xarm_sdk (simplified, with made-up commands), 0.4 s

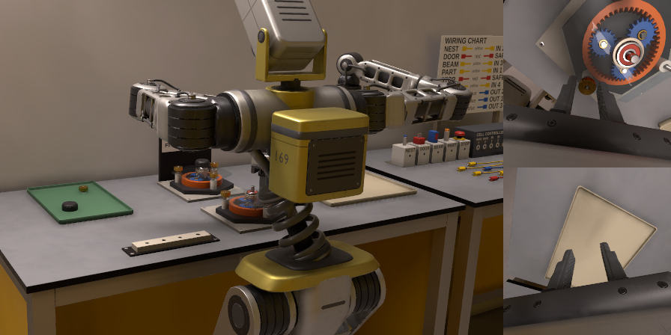R 319 -394 1022, 0 0 -100, 79 61 0, 40. L 224 -80 919, 0 0 -100, 58 -82 0, 32. Base. Camera -1112 825 1409, 82 -52 -25, -53 -85 4
right.set_servo_cartesian([318.6, -393.7, 1022.0, -179.8, 0.1, 127.8])
right.set_gripper_position(307)
left.set_servo_cartesian([223.9, -79.8, 918.9, 179.9, 0.3, 35.3])
left.set_gripper_position(245)
base.move(0.0, 0.0, 0.0)

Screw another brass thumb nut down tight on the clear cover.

right.set_servo_cartesian([318.6, -393.7, 1021.9, -179.8, 0.1, 127.8])
left.set_servo_cartesian([223.8, -79.8, 919.0, 179.9, 0.3, 86.7])
